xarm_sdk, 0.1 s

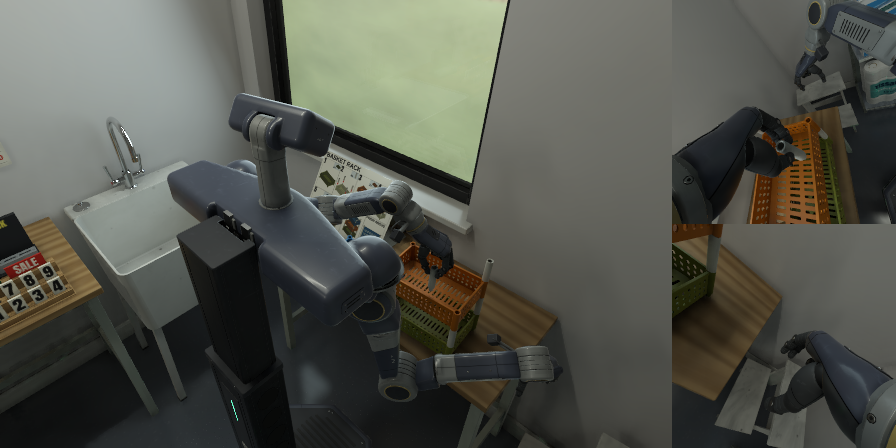R 402 -482 132, 0 0 -100, 100 0 0, 76, tips 15 1 125, 24 92 126, 6 92 125, -10 40 66, -21 39 59. L 388 -172 319, 1 -2 -100, -43 90 -2, 11, tips 15 -34 124, 24 -60 125, 6 -61 125, -10 -43 56, -22 -42 51. Base. Camera -365 -600 1138, 54 58 -62, 72 -70 -3
right.set_servo_cartesian([402.3, -481.7, 131.6, 179.9, 0.0, 89.9])
right.set_gripper_position(669)
right.move_thumb(15.3, 1.3, 124.6)
right.move_index(23.5, 91.8, 125.7)
right.move_middle(6.2, 91.9, 125.1)
right.move_ring(-10.0, 40.4, 65.8)
right.move_little(-21.1, 39.1, 59.4)
left.set_servo_cartesian([387.7, -171.5, 319.1, -178.6, -0.1, -154.3])
left.set_gripper_position(98)
left.move_thumb(14.9, -34.5, 124.0)
left.move_index(23.7, -60.2, 125.3)
left.move_middle(6.2, -60.9, 125.0)
left.move_ring(-10.1, -43.1, 55.9)
left.move_little(-21.8, -42.2, 51.0)
base.move(0.0, 0.0, 0.0)

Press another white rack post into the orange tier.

right.set_servo_cartesian([402.3, -481.6, 131.5, 179.9, 0.0, 89.9])
right.set_gripper_position(668)
right.move_thumb(15.4, 1.1, 124.5)
right.move_index(23.5, 92.0, 125.7)
right.move_middle(6.2, 92.1, 125.1)
right.move_ring(-9.7, 40.5, 66.6)
right.move_little(-21.1, 39.2, 60.1)
left.set_servo_cartesian([386.2, -219.4, 318.3, -177.7, -0.1, -156.3])
left.set_gripper_position(0)
left.move_thumb(15.9, -47.5, 120.0)
left.move_index(22.2, -52.8, 123.0)
left.move_middle(6.0, -53.9, 122.0)
left.move_ring(-10.3, -43.4, 55.8)
left.move_little(-21.4, -42.2, 51.0)
base.move(0.0, -0.1, 0.0)
